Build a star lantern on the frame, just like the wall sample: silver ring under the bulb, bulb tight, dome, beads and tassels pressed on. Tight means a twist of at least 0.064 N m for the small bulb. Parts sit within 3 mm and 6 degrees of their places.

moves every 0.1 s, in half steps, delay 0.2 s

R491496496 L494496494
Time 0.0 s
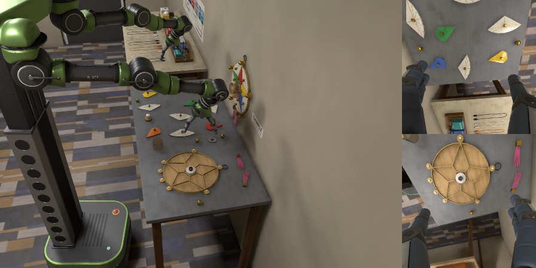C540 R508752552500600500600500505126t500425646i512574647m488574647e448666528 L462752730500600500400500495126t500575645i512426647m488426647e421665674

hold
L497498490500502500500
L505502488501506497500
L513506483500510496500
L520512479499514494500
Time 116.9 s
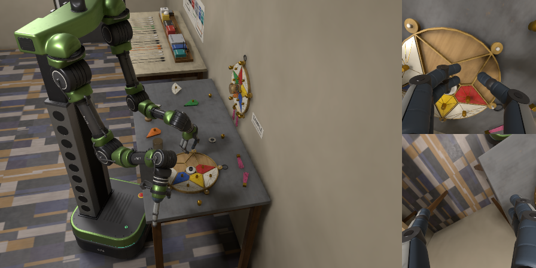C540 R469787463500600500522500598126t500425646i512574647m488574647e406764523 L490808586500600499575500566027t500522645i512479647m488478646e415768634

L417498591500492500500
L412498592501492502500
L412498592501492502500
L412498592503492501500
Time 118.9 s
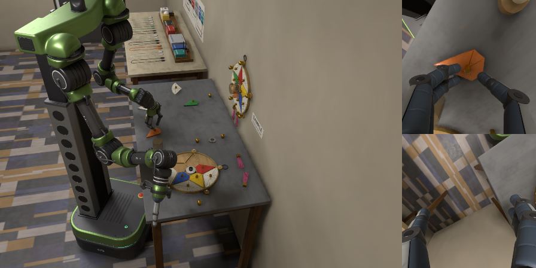C540 R469787463500600500522500598126t500425646i512574647m488574647e406764523 L440816638500600500564500577027t500522645i512479647m488478646e363760680

hold
hold
hold
L499500498
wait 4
L499504503
L500510504
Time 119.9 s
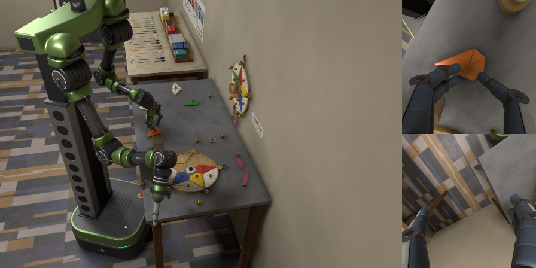C540 R469787463500600500522500598126t500425646i512574647m488574647e406764523 L440816637500600500564500577027t500522645i512479647m488478646e364760680

L500514504
L499514503
L497514502
L497514502
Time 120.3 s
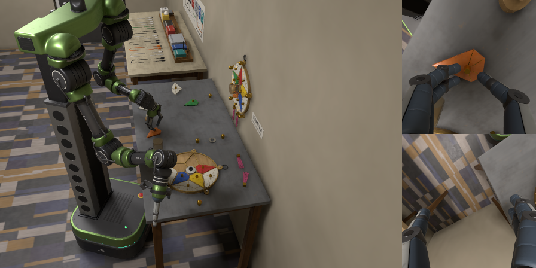C540 R469787463500600500522500598126t500425646i512574647m488574647e406764523 L441818638500600500564500577027t500522645i512479647m488478646e363760680

L499514503
L501514502
hold
L500506500
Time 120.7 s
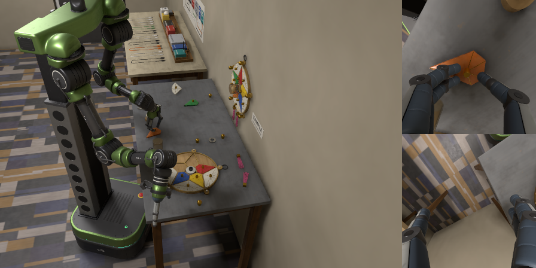C540 R469787463500600500522500598126t500425646i512574647m488574647e406764523 L441821638500600500564500577027t500522645i512479647m488478646e363760680

hold
hold
hold
Lt500498500i500503500m500502500
Lt500495500i500505500m500505500
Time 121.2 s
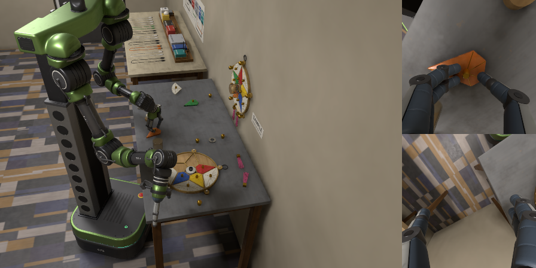C540 R469787463500600500522500598126t500425646i512574647m488574647e406764523 L441821638500600500564500577027t500522645i512479647m488479646e363760679

Li500505500
Lt500495500i500505500m500505500
Lt500495500i500505500m500505500
Li500505500m500505500
Lt500495500i500505500m500505500
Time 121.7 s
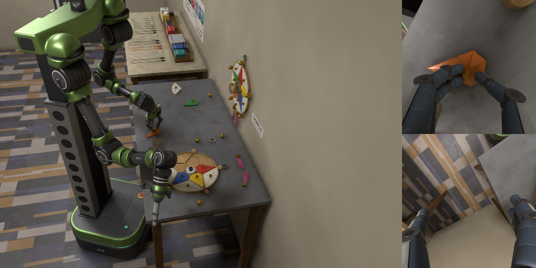C540 R469787463500600500522500598126t500425646i512574647m488574647e406764523 L441821638500600500564500577015t500516645i512485647m488484647e363760679

Lt500495500i500506500m500505500
Li500506500m500505500
Lt500501500i500506500m500505500
Lt500496498i500504498m500503498
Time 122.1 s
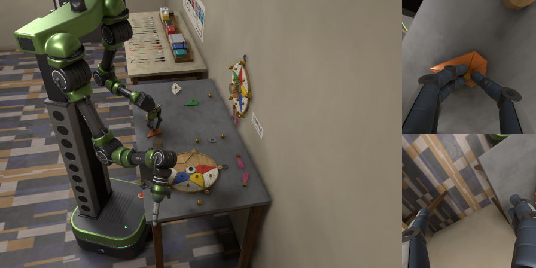C540 R469787463500600500522500598126t500425646i512574647m488574647e406764523 L441821638500600500564500577006t500512646i512490647m488489647e363760679

Lt500489495i500507496m500507496
Lt500482492i500510494m500510495
hold
Lt500486493i500511495m500511495
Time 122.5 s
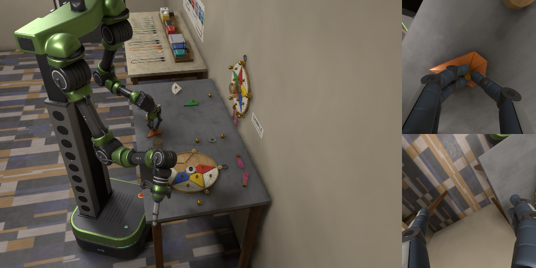C540 R469787463500600500522500598126t500425646i512574647m488574647e406764523 L441821638500600500564500577002t500510645i512492646m488490646e363760679

hold
hold
L498488501
L498474501
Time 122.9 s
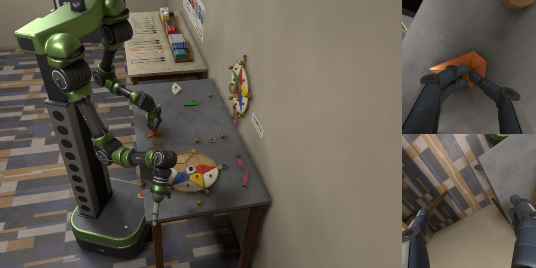C540 R469787463500600500522500598126t500425646i512574647m488574647e406764523 L441821638500600500564500577001t500509644i512492646m488490646e363760679

L497452499
L498434497
L509420480500508500500
L522420459500520500500
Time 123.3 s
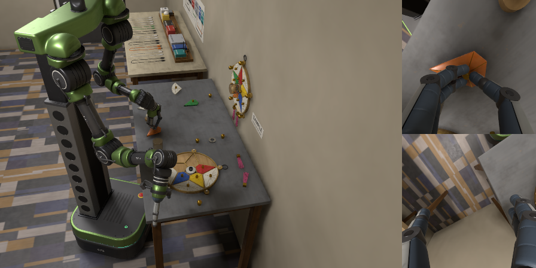C540 R469787463500600500522500598126t500425646i512574647m488574647e406764523 L441815638500600500564500577001t500509644i512492646m488490646e363760680

L537438436500532500500
L545462422500538500500
L547482414500540500500
L546494412500542500500
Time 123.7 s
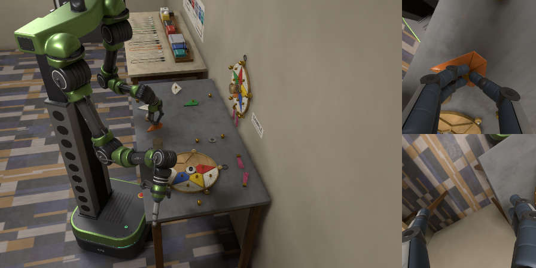C540 R469787463499600500522500598126t500425646i512574647m488574647e406764523 L446803628500600500575500566000t500509644i512492646m488490646e372764676

L544496413500544500500
L543498416499544498500
L543498416499542498500
L544498418499542498500
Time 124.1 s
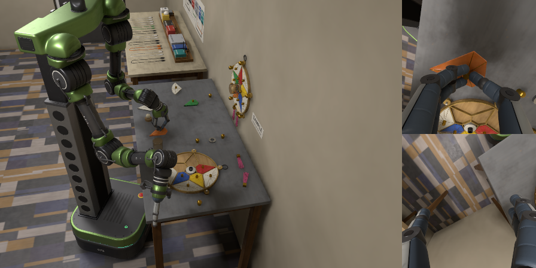C540 R469787463500600500522500598126t500425646i512574647m488574647e406764523 L454803613500600500589500545000t500509644i512492646m488490646e383769667

L544498418500542500500
L544500418498542501500
L546498417497542499500
L547496419497544499500
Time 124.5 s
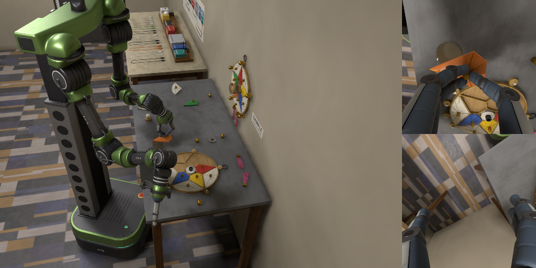C540 R469787463500600500522500598126t500425646i512574647m488574647e406764523 L462803599500600501598500521000t500509644i512492646m488490646e392771658

L549494418497544499500
L549496418499544498500
L549498418499542498500
L546500417499542498500
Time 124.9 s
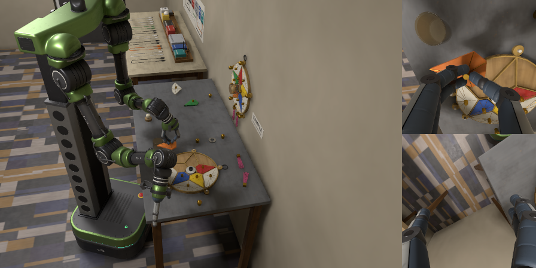C540 R469787463500600500522500598126t500425646i512574647m488574647e406764523 L471802584500600500600500495000t500509644i512492646m488490646e400771648

L544508418497542499500
L543518419497542499500
L535534433498534501500
L525546448497526499500
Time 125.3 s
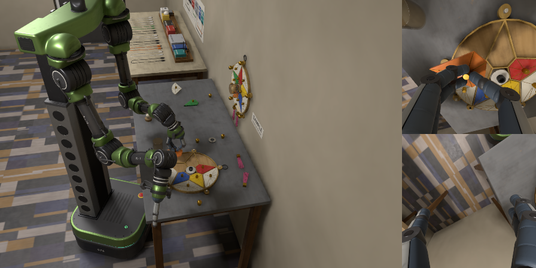C540 R469787463500600500522500598126t500425646i512574647m488574647e406764523 L480804568500600500594500467000t500509644i512492646m488490646e408770638

L511552472497516499500
L503550489
L498540501
L498530504
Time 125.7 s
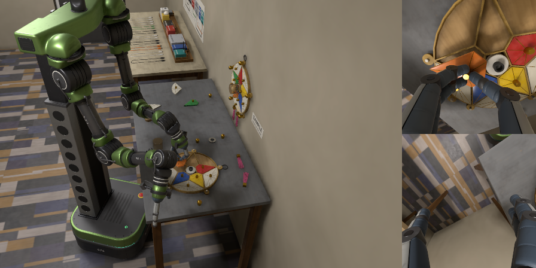C540 R469787463500600500522500598126t500425646i512574647m488574647e406764523 L483812562500600500591500459000t500509644i512492646m488490646e411769635

L499516503
L499508503
hold
hold
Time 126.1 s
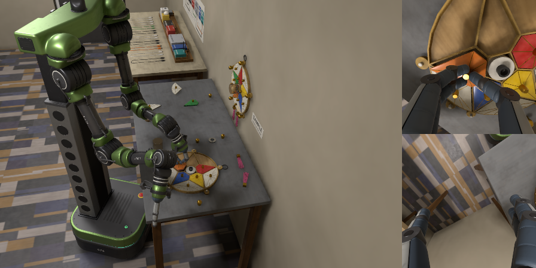C540 R469787463500600500522500598126t500425646i512574647m488574647e406764523 L483816563500600500591500458000t500509644i512492646m488490646e411769636

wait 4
L498498504
hold
hold
hold
L499500503501500502500
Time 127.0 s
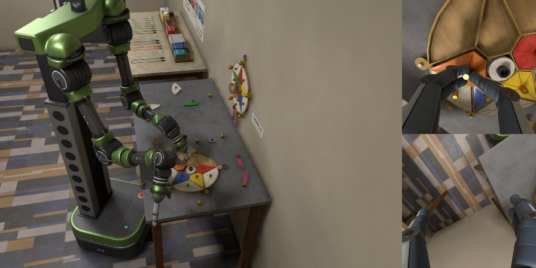C540 R469787463500600500522500598126t500425646i512574647m488574647e406764523 L482816563500600499591500459000t500509644i512492646m488490646e410770636

L504502502501502506500
L507504503502502511500
L508504502501502509500
L504506500
L500506500499502503500
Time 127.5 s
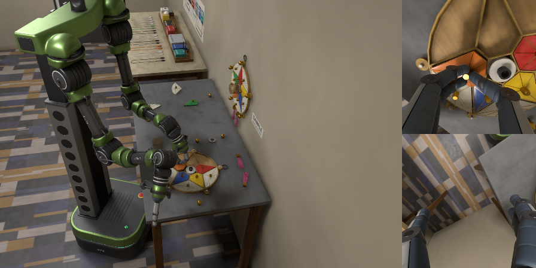C540 R469787463500600500522500598126t500425646i512574647m488574647e406764523 L483817563496600500591504458000t500509644i512492646m488490646e412769634

L498506501
L499506503
L499506503
L499508503
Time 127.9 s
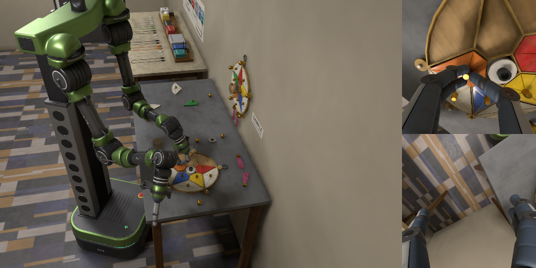C540 R469787463500600500522500598126t500425646i512574647m488574647e406764523 L484818563494600500590505457000t500509644i512492646m488490646e413769634

L499508503
L499508503
L498508501
hold
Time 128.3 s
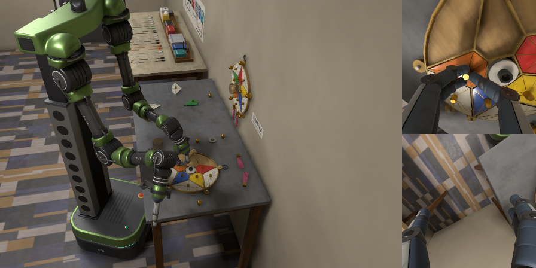C540 R469787463500600500522500598126t500425646i512574647m488574647e406764523 L484820563494600500590505457000t500508644i512492646m488490646e413769634

L499498503
hold
hold
hold
